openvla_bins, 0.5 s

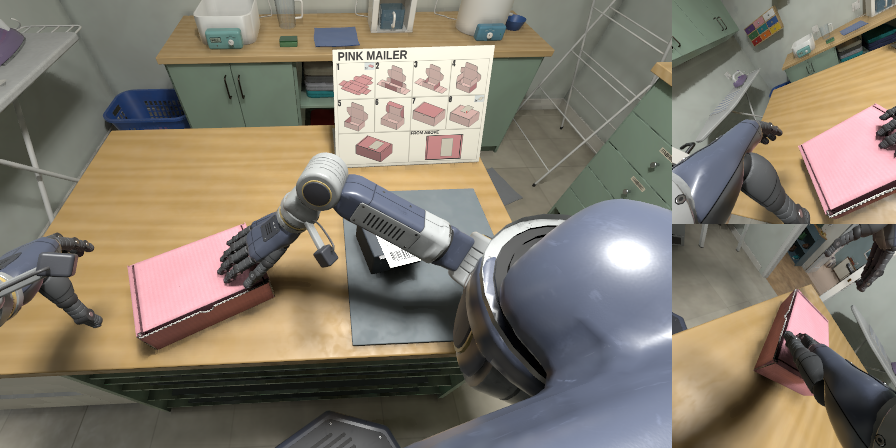R -115 79 630, 4 47 88, -95 28 -11, 30, tips 55 104 75, 27 143 96, 4 154 101, -18 145 97, -40 124 84. L -369 88 470, 6 46 89, 47 77 -43, 96, tips 15 16 120, 21 -110 122, 4 -111 123, -12 -111 120, -28 -108 99. Base. Head -32 52. Camera 1472, 0 -62 -79

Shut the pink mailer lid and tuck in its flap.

128 131 132 128 128 128 76 128 128 128 128 128 128 128 128 127 128 128 128 128 128 128 128 128 128 128 128 128 255 128 128 128 128 128 128 128 128 128 128 128 128 128 128 128 128 128 128 128 128
